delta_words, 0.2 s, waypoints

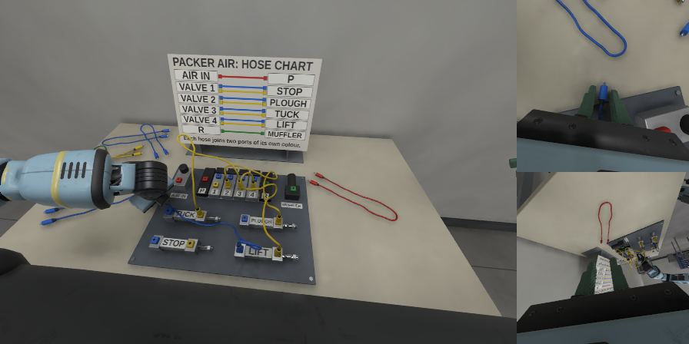R 551 270 238, -67 67 32, -43 0 -90, 25. L -347 502 302, -45 86 25, 48 0 88, 26. Base. Head 5 50. Camera 522, 0 76 64, 100 0 0

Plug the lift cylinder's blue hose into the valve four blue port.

R right 0 ccw 1 L right 0 tipaway 0 close 26 B500500500
